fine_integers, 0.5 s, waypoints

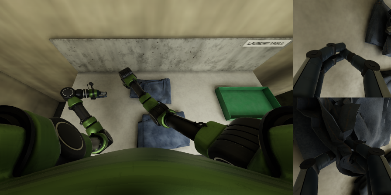R 561 84 82, 9 -52 -85, -14 -85 51, 3, tips 0 -9 142, 12 11 145, -12 12 145. L 472 335 130, 38 -34 -86, 5 -92 38, 0, tips 0 3 143, 12 -2 145, -12 -1 145. Base. Head 0 63. Camera 97 2 824, 45 0 -89, 0 -100 0
56094,8388,8212,25870,-1560,1635,349,0,-906,14248,1151,1111,14533,-1152,1195,14514,47223,33472,12987,27085,1773,5268,0,0,350,14324,1151,-180,14487,-1151,-58,14549,0,0,0,14,10997

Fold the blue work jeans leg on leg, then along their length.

56168,10093,6466,25556,-1440,1332,0,0,21,13800,1152,164,14149,-1151,234,14110,47220,33460,12995,27081,1769,5271,42,0,-658,13761,1151,549,14098,-1151,838,14075,-3,2,2,14,10992
